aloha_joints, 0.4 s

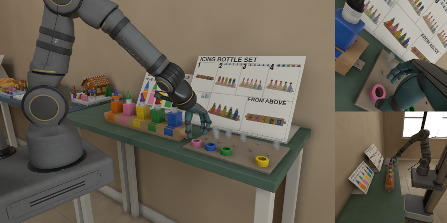R joints 25 10 -9 127 63 20 -84, 430 -172 50, 0 0 -100, 100 -9 0, 43, tips 13 11 104, 20 67 105, 6 68 105. Torso joints 509. Base. Camera -97 -661 329, 62 74 -28, 76 -65 -4
[0.435, 0.180, -0.157, 2.209, 1.091, 0.356, -1.460, 0.54, 0.013, 0.011, 0.104, 0.020, 0.067, 0.105, 0.006, 0.068, 0.105, 0.509, 0.000, 0.000, 0.000]

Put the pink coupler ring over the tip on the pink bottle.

[0.481, 0.238, -0.109, 2.220, 1.272, 0.325, -1.652, 0.50, 0.013, 0.015, 0.104, 0.020, 0.065, 0.105, 0.006, 0.066, 0.105, 0.509, 0.000, 0.000, 0.000]
